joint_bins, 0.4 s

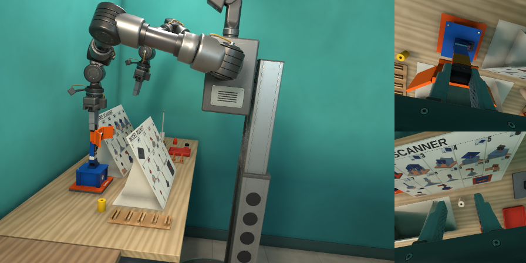R joints 120 38 -115 127 -70 3 -4, 477 -252 361, 21 1 -98, 1 -100 0, 42. L joints 104 11 -118 89 -64 14 -11, 553 111 255, 0 0 -100, 1 -100 0, 27. Torso joints 849. Base. Camera 120 1257 546, 2 -97 -23, -99 -4 10

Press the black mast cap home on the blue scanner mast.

128 128 128 127 128 128 128 97 128 128 128 128 128 129 128 0 128 128 128 128
